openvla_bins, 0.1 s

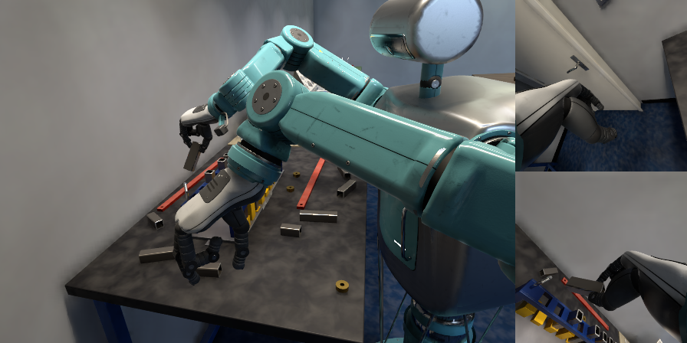R -160 -68 863, -10 69 72, -91 -35 21, 10, tips 17 30 124, 17 64 125, 6 45 63. L -55 125 431, 8 92 39, 92 -22 31, 28, tips 15 -17 125, 15 -76 126, 6 -44 74. Base. Camera 502, -8 -92 -39

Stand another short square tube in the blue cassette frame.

128 134 132 132 129 129 0 128 128 128 128 128 128 128 128 128 128 128 128 128 128 128 75 128 128 128 128 128 128 128 128 128 128 128 128
